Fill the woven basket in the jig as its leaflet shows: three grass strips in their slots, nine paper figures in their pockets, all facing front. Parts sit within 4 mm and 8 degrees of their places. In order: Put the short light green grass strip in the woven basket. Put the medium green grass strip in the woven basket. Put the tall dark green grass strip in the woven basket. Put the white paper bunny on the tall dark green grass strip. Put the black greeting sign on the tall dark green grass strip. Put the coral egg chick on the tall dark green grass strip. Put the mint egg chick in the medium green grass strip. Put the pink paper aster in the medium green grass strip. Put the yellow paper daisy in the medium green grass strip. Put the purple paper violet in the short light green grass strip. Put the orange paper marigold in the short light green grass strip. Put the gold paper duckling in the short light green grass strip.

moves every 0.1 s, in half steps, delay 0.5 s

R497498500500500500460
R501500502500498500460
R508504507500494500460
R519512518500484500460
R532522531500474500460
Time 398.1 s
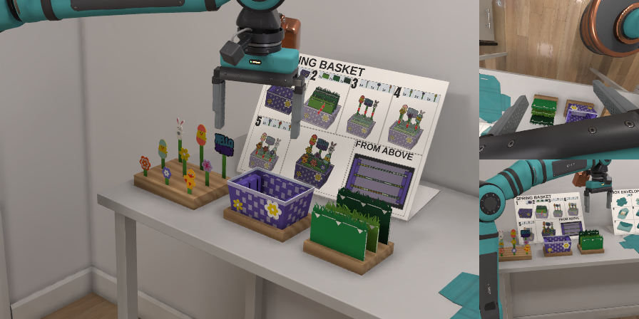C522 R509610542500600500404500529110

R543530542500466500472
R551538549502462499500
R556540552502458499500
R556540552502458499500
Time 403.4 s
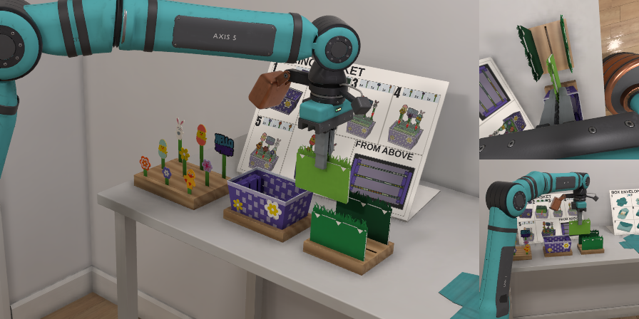C522 R537645596500600500436500423003

R470520516
R488514504
hold
hold
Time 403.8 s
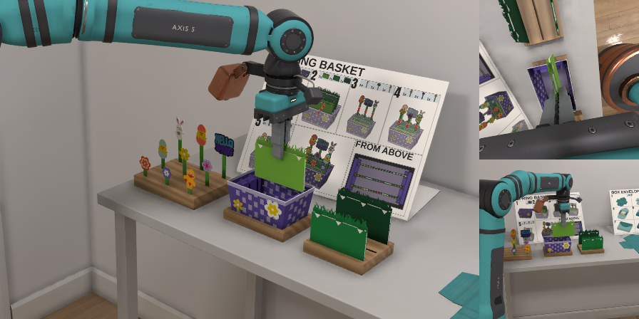C522 R519646607501600500436500423003

hold
R497504500
R497514500
R497524500
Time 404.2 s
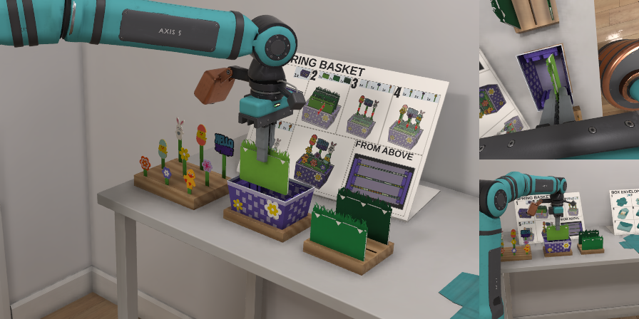C522 R516649609500600500436500423003

R497530500
R496538498
R499546498
R499556498
R499558498
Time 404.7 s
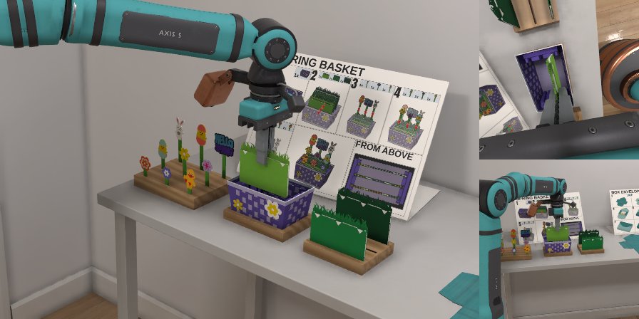C522 R515652610500600500436500423003

R497546500
R497530500
R497514500
hold
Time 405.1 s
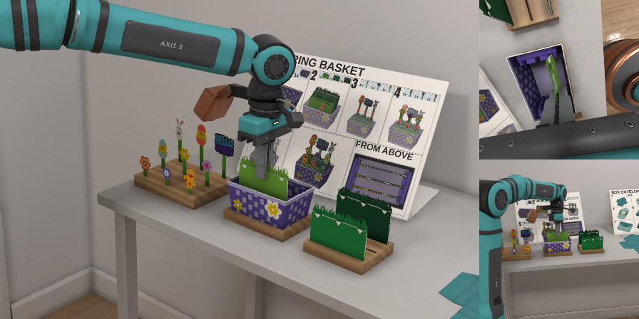C522 R516661609500600500436500423003

hold
hold
R499496498502500499514
R499496498502500499510
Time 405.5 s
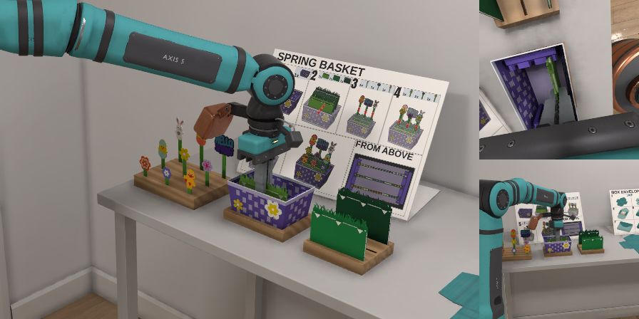C522 R515668610500600500436500423003

hold
hold
R497496500
R497486500
R499472498
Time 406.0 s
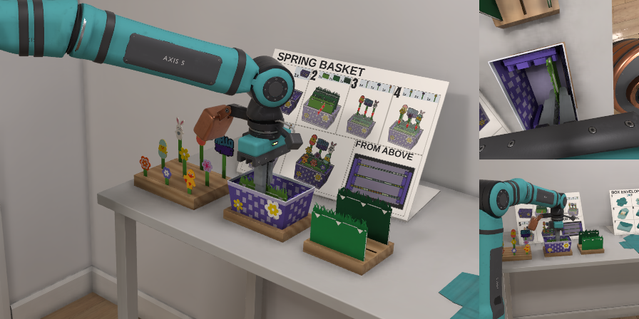C522 R516669610500600501436501423016

R504450492
R515436480500500500507
R539444456
R567464433
R583482417
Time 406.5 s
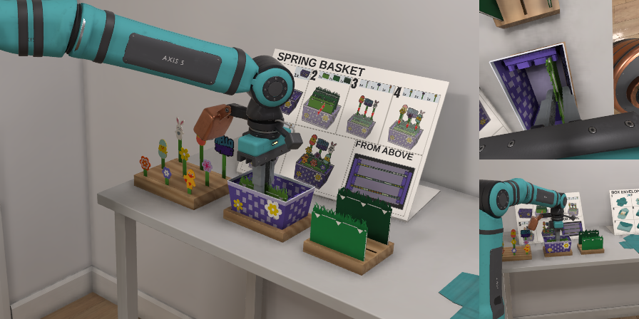C522 R515667610500600501436501423013

R584488413
R584488413
R583490415
R579500420
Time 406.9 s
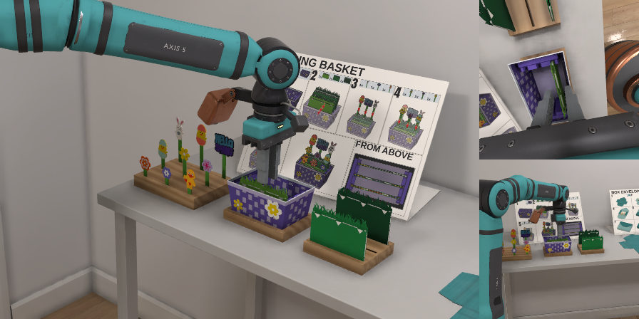C522 R520657604500600501436501423020

R570516427
R546540451
R523558474
R504556492
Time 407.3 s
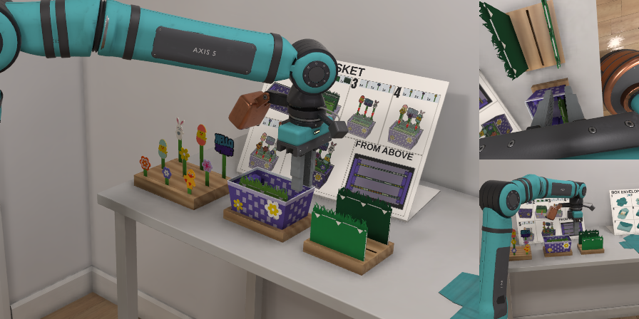C522 R537655588500600501436501423020

R498540497
R496518498
R497504500
hold
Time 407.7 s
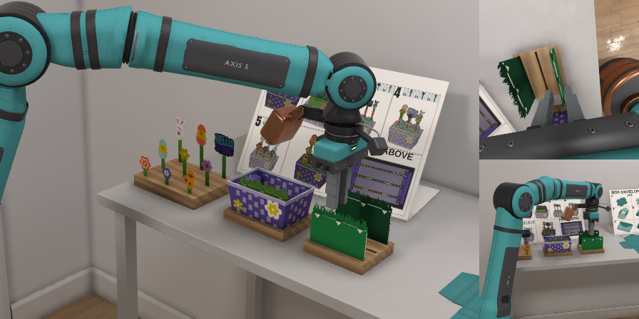C522 R549660577500600501436501423020

hold
R497498500500500500480
hold
hold
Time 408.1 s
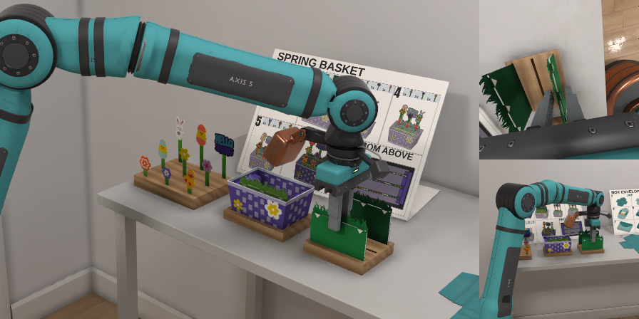C522 R549667576500600501436501423020

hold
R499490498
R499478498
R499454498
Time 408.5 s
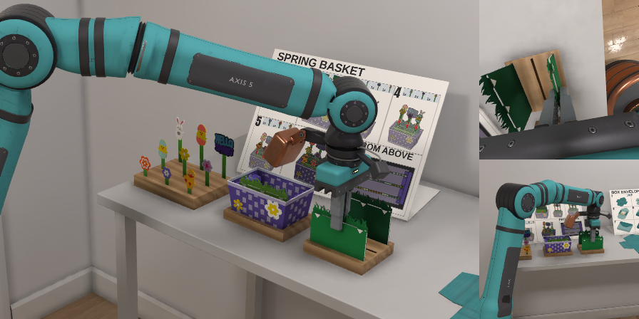C522 R549668576500600501436500423003

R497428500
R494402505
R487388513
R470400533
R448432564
